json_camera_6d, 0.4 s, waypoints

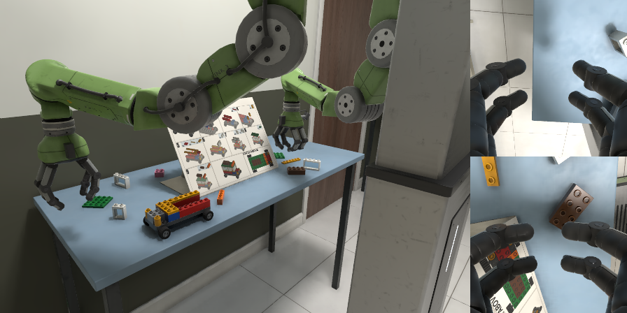R 202 -24 1128, 0 95 30, 57 25 -78, 24, tips 18 -20 131, 18 19 130, -18 20 131, -18 -20 130. L -371 92 684, 0 95 31, 69 -22 69, 45, tips 19 31 147, 18 -30 147, -18 -31 147, -18 30 147. Base. Camera 413, 0 -95 -31
{"right": {"position": [0.202, -0.024, 1.128], "rotation": [0.819, -0.171, 0.548, 0.574, 0.249, -0.780], "gripper": 0.024, "thumb": [0.018, -0.020, 0.131], "index": [0.018, 0.019, 0.130], "middle": [-0.018, 0.020, 0.131], "ring": [-0.018, -0.020, 0.130]}, "left": {"position": [-0.371, 0.092, 0.684], "rotation": [-0.726, -0.213, 0.654, 0.688, -0.223, 0.691], "gripper": 0.045, "thumb": [0.019, 0.031, 0.147], "index": [0.018, -0.030, 0.147], "middle": [-0.018, -0.031, 0.147], "ring": [-0.018, 0.030, 0.147]}, "base": [0.000, 0.000, 0.000]}

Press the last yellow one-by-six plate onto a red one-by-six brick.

{"right": {"position": [0.235, -0.038, 1.225], "rotation": [0.833, -0.169, 0.527, 0.554, 0.258, -0.791], "gripper": 0.024, "thumb": [0.018, -0.020, 0.131], "index": [0.018, 0.020, 0.131], "middle": [-0.018, 0.020, 0.131], "ring": [-0.018, -0.020, 0.131]}, "left": {"position": [-0.371, 0.092, 0.684], "rotation": [-0.726, -0.213, 0.654, 0.688, -0.223, 0.691], "gripper": 0.046, "thumb": [0.019, 0.031, 0.147], "index": [0.018, -0.031, 0.147], "middle": [-0.018, -0.031, 0.147], "ring": [-0.018, 0.030, 0.147]}, "base": [0.000, 0.000, 0.000]}
